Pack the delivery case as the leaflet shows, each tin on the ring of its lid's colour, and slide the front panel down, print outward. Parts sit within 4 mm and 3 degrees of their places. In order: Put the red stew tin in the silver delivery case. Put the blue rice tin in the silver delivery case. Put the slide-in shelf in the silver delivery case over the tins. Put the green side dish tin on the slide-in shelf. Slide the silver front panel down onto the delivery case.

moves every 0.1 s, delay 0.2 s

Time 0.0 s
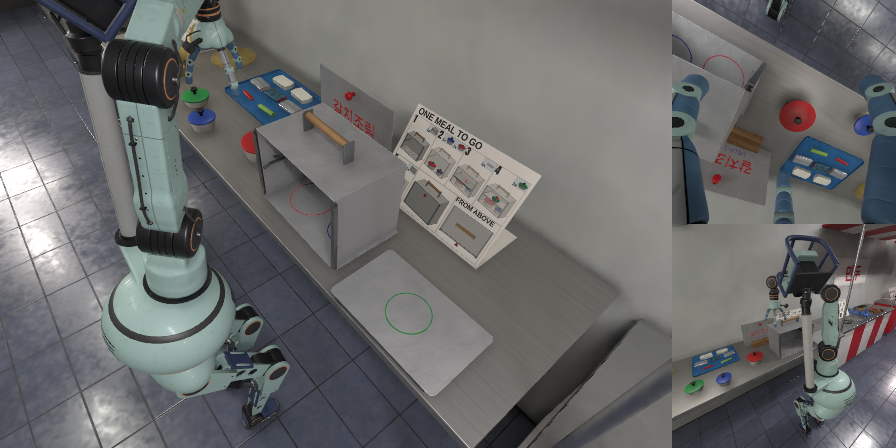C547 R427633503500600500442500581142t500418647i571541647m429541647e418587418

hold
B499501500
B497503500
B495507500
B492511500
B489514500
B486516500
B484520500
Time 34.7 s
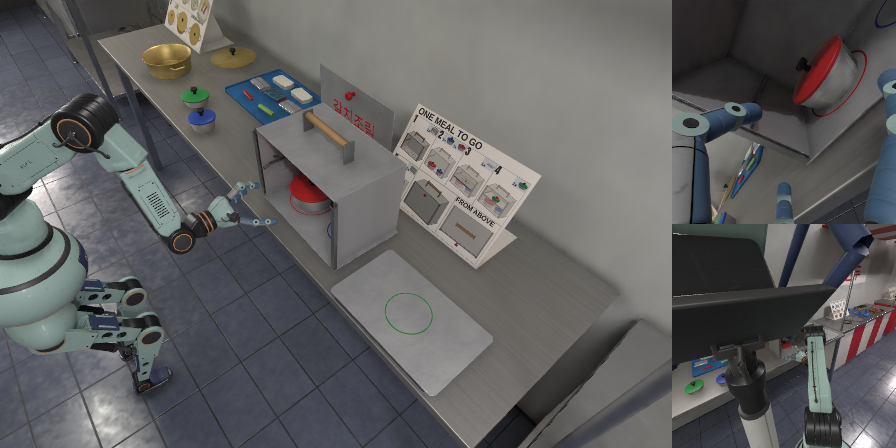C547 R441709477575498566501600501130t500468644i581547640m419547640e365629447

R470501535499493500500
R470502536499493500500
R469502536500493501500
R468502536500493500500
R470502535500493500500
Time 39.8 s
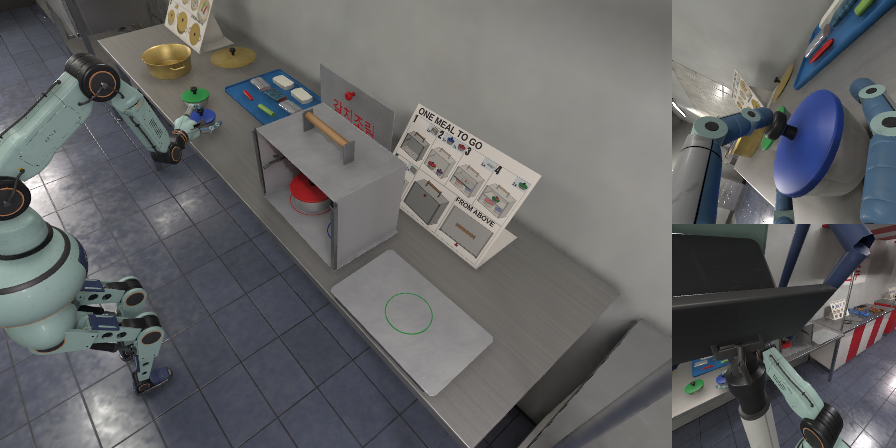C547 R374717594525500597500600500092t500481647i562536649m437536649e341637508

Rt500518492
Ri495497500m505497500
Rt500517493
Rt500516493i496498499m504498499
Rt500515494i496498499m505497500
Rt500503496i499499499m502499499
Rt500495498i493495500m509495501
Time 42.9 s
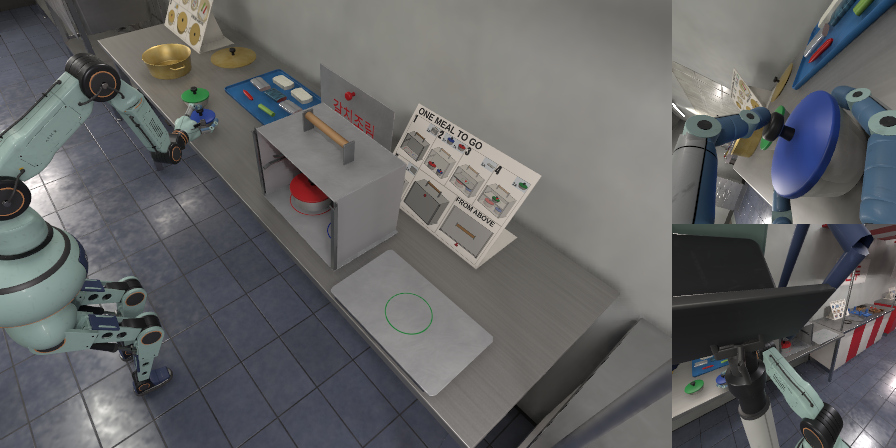C547 R374718595525500597500600500080t500478645i551527649m443528649e341637508

R500490498
R501487496500501500500t500505499i487494500m511495501
R502488489500502500500t500503499i487491500m512493501
R502491482500503500500
R503494478500503500500i487492500
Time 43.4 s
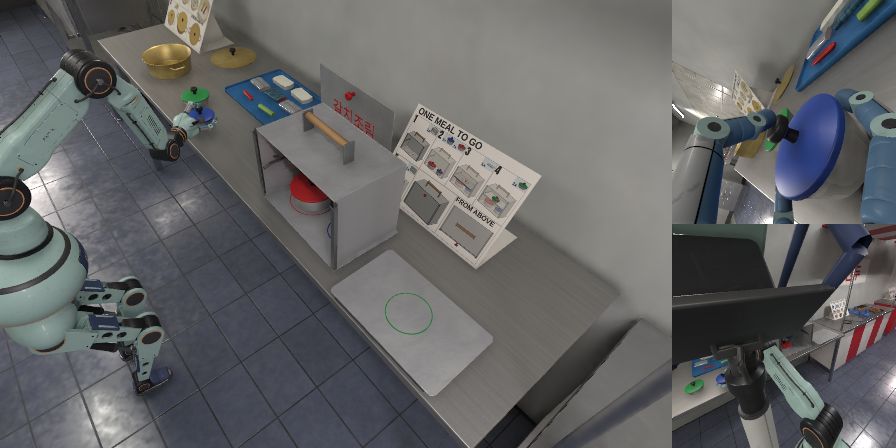C547 R375714592526501597500600499079t500482646i551531648m442532648e340632506

R504496479501503500500
R503498483
R502498486500502500500
R501499489
R501499492
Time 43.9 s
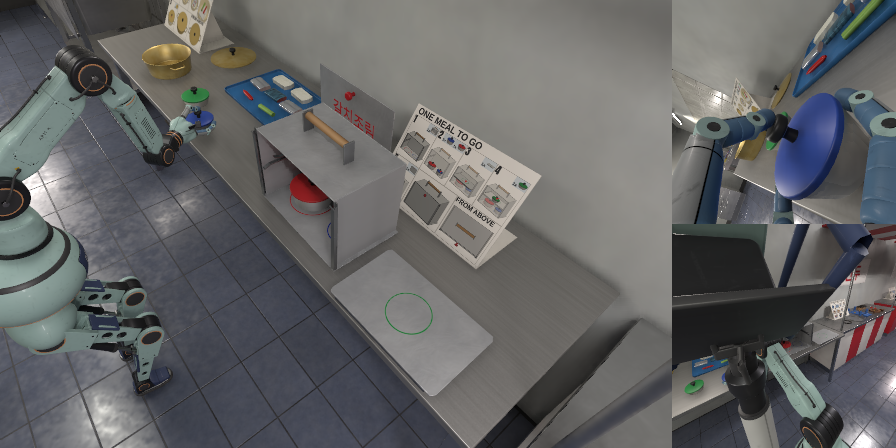C547 R376712582531501595500600499079t500482646i551531648m443531648e341628502

hold
hold
hold
R502500495500501500500
R505500489500502500500
R508499483500502500500
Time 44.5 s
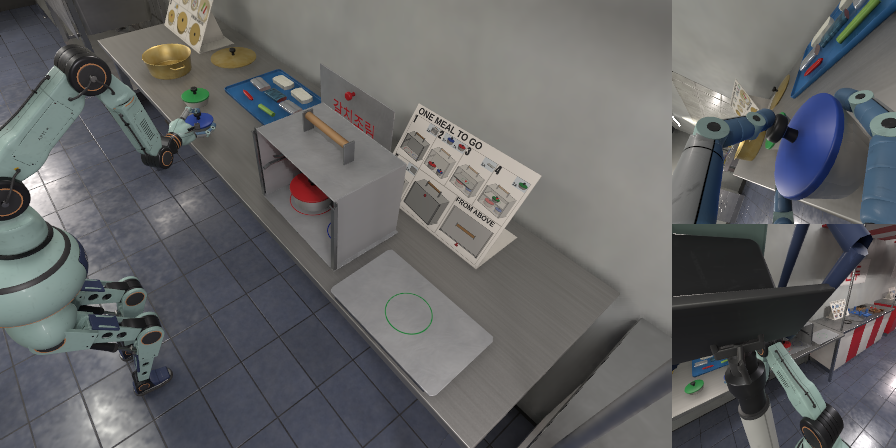C547 R377712580531501595500600499079t500482646i551531648m443531648e342628501

R510498478500502500500
R512498472501503500500
R515498467501504500500
R516499465500505500500
R517499465500505500500
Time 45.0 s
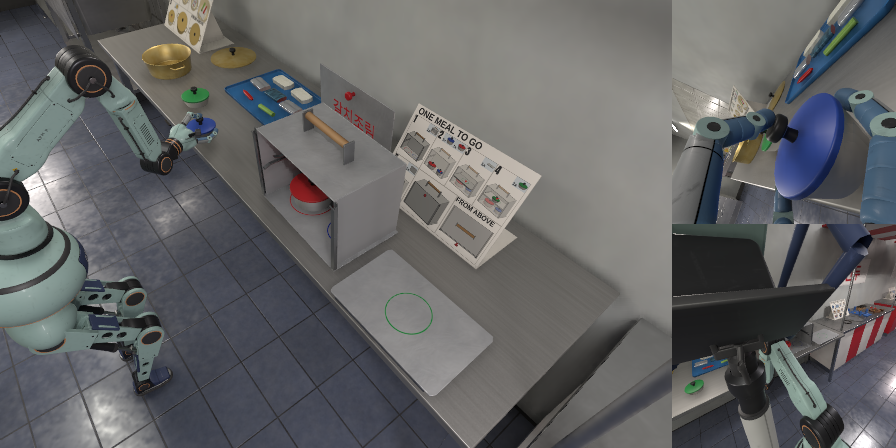C547 R382711568536500593499600500079t500482646i551531648m443531648e346626495

R517499466500504499500
R517500466500504500500
R517499466501505500500
R517499467501505500500
R517500467500505500500
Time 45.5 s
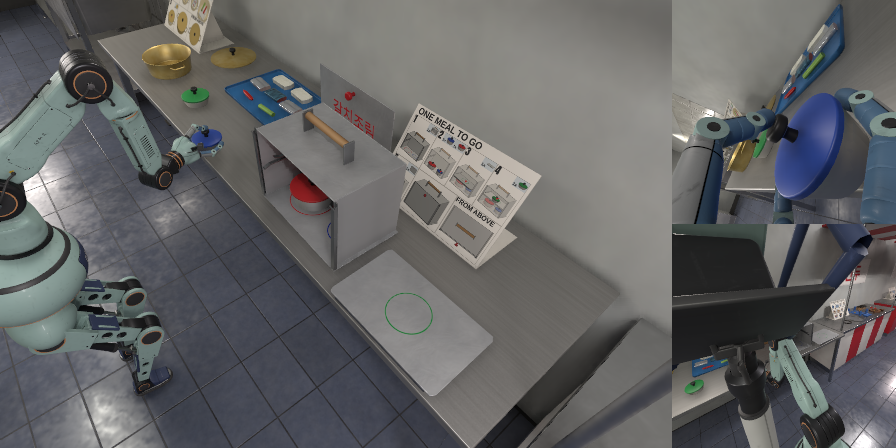C547 R391711549543500590500600500079t500482646i551531648m443531648e351625485

R518500467500505500500
R518499467500505500500
R518499467500506500500
R517499467500506500500
R517500467500505500500
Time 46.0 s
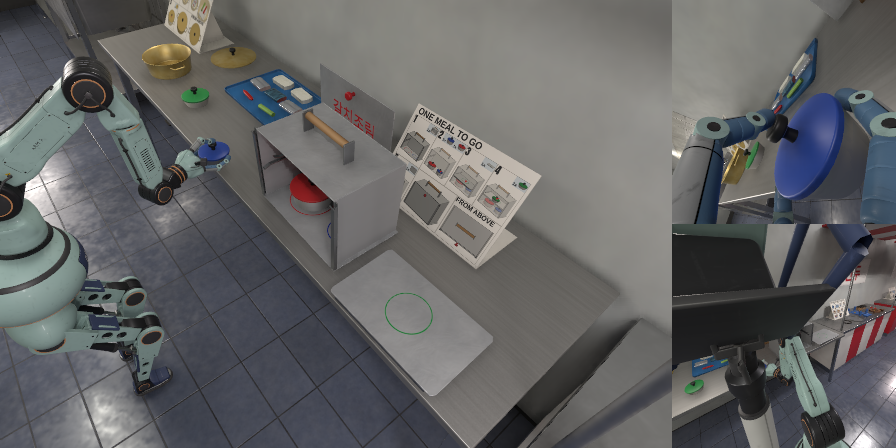C547 R401711530552500586500600500079t500482646i551531648m443531648e356625475

R518500467501505499500
R519500467501506499500
R519500468500506500500
R520500468500506500500
R521500468500507500500
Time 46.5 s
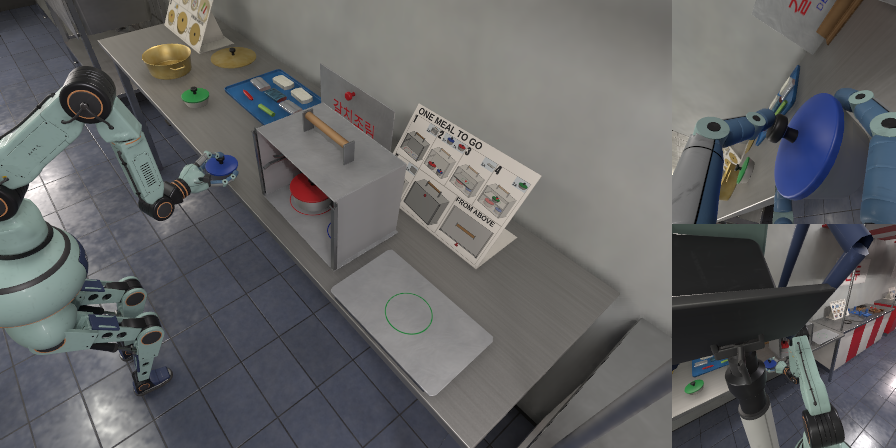C547 R411711512560499580500600501079t500482646i551531648m443531648e360626465

R522500467500507500500
R521500467500507500500
R519499467500507500500
R520499468500507500500
R522499469500507500500
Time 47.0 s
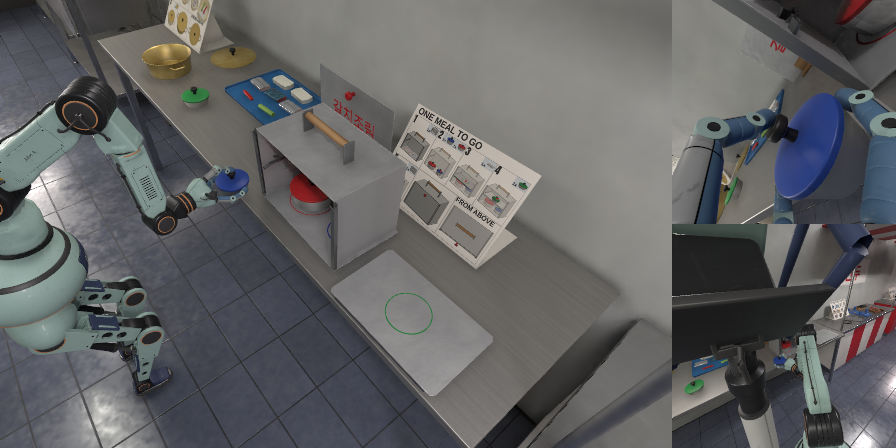C547 R423711492570499571500600501079t500482646i551531648m443531648e363627455

R523499469500507500500
R523499468501508500500
R523499469501508499500
R523500471500508499500
R523501471500509500500
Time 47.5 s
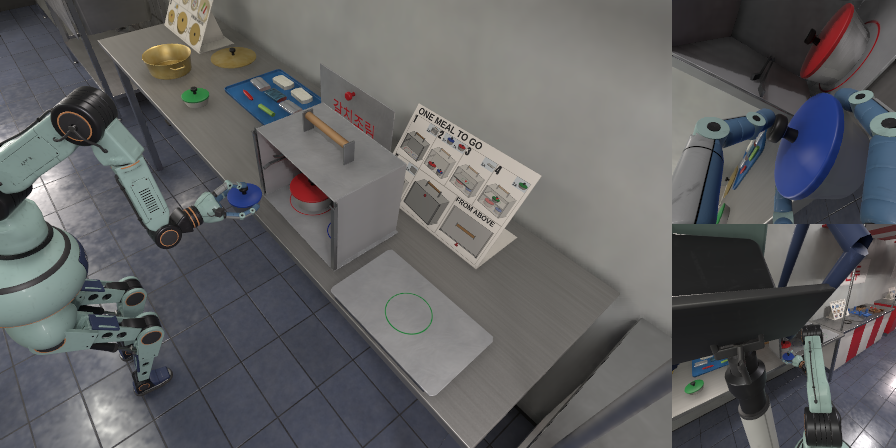C547 R435711477578499563501600501079t500482646i551531648m443531648e364629447

R523501471500509500500
R523501471500509500500
R524500472500508500500
R526500472500508500500
R527500475500508500500
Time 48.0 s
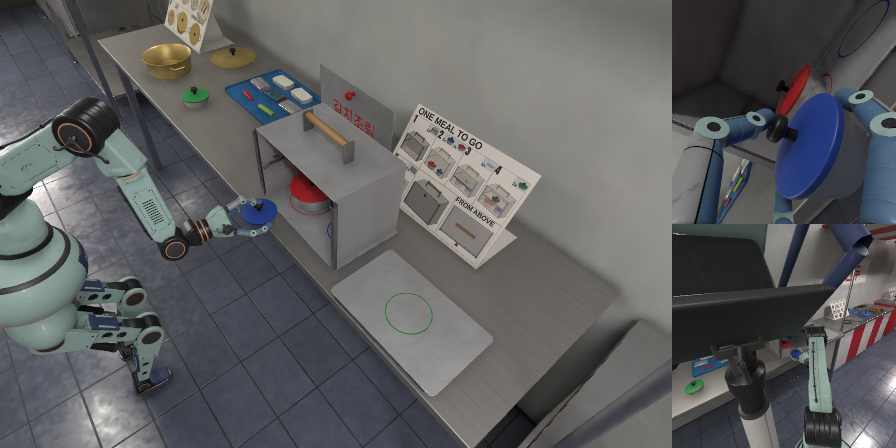C547 R448712460587498550502600501079t500482646i551531648m443531648e366632442

R530500478500507500500
R531500483500507500500
R529500488500506500500
R524499492500504500500
R518500495500503501500
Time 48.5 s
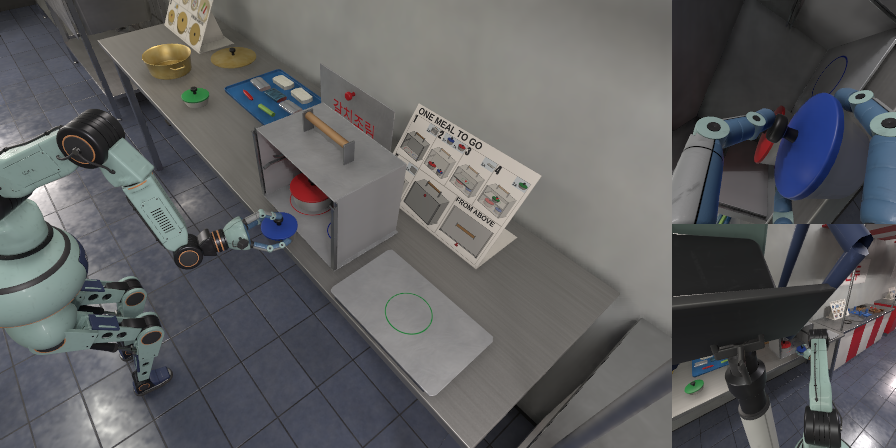C547 R464712448592498538502600501079t500482646i551531648m443531648e369637439

R514500497
R507499499500502500500
hold
hold
hold
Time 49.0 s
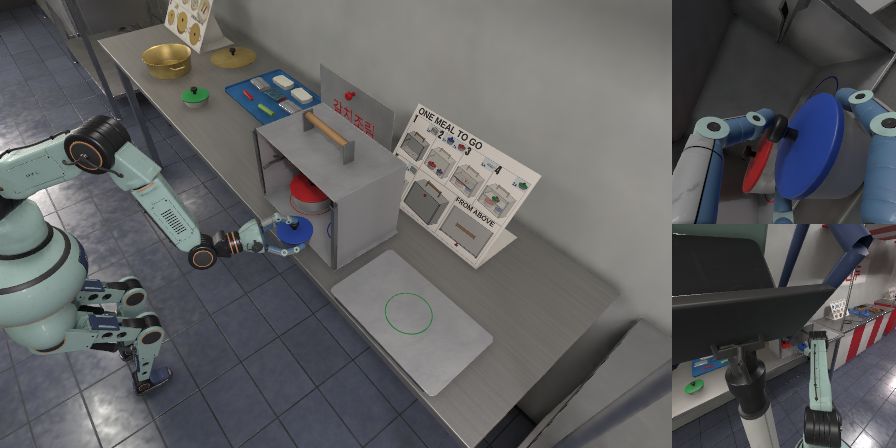C547 R472712446594498535502600501079t500482646i551531648m443531648e370639439

R504500501
R509499503
R514499505
R518500507
R523500508
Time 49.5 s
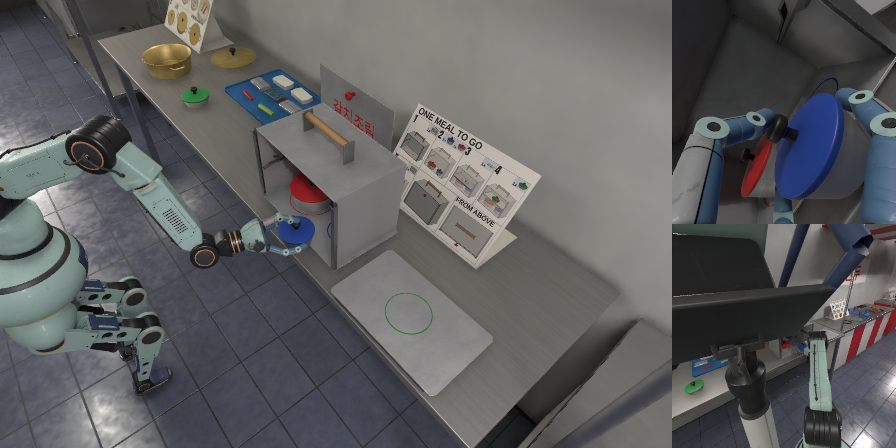C547 R474712447594498534502600501079t500482646i551531648m443531648e371641440

R526499509
R527500509
R526500510
R527500510
R528500510499500500500
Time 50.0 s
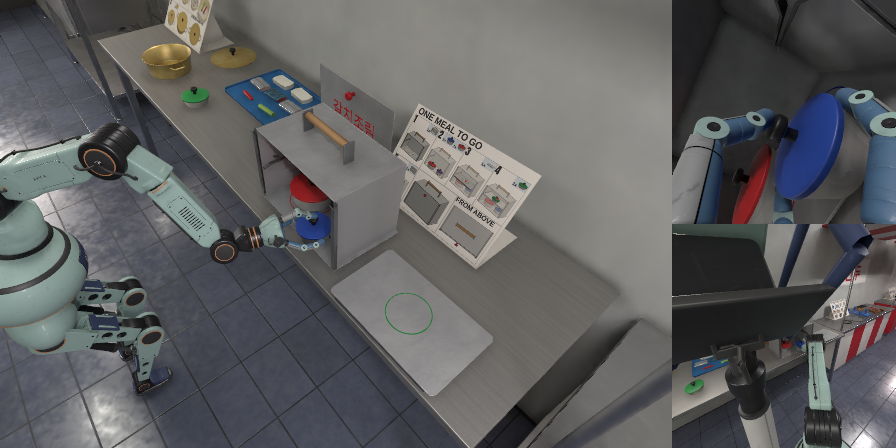C547 R488713451594498535502600501079t500482646i551531648m443531648e374649442

R527500510
R526500511
R522500510
R519501508
R514500505
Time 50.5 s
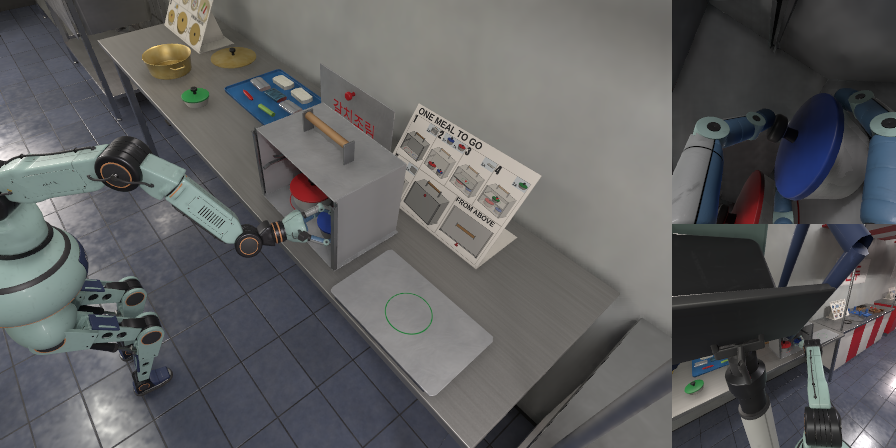C547 R503713457594498535502600500079t500482646i551531648m443531648e378660444

R510500503
R504500502
R501500501
hold
hold
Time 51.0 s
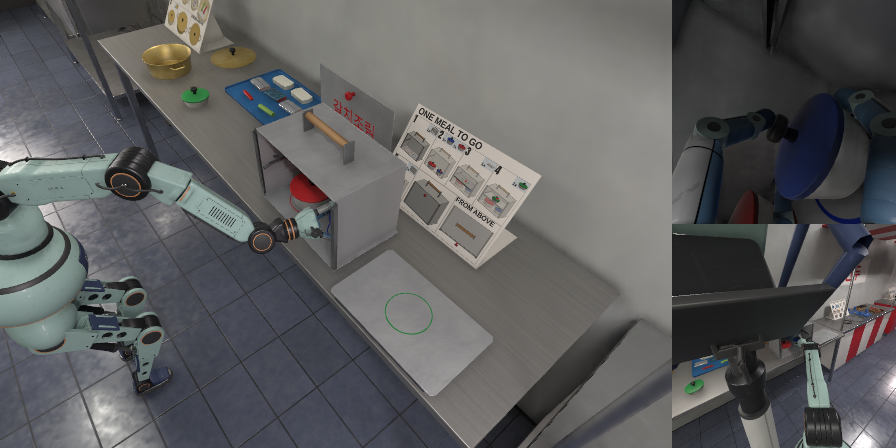C547 R508714459594498535502600500079t500482646i551531648m442531648e379665445

hold
R499500499
R499501499
R500502499
R500502500
R500502500
hold
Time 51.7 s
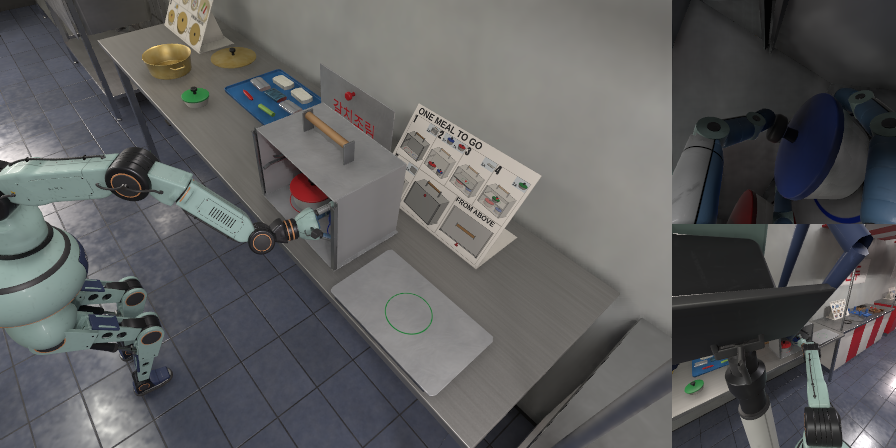C547 R508714459594498535502600500079t500482646i551531648m443531648e379666445

R500501500
R499501500
R499501500
R500501500
R500502500
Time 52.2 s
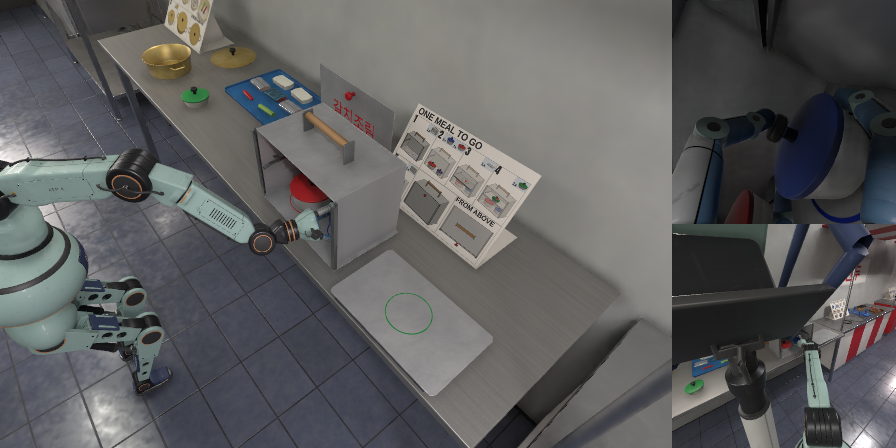C547 R508715459594498535502600500079t500482646i551531648m442531648e379666445

hold
R500500500
R500499500
hold
hold
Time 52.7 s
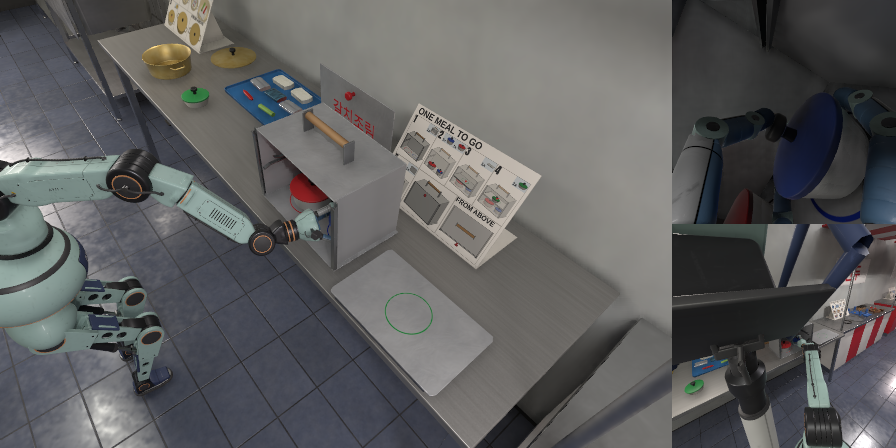C547 R508715459594498535502600500079t500481646i551530648m442530648e379666445

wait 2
Rt500498500i499500501m499501501
Rt500491499i508504500m497502501
Rt500493497i510505499m498501501
Rt500491499i511506498m497501501
R500501500t500489501i508505498m494504499
Rt500491502i505503499m493506498
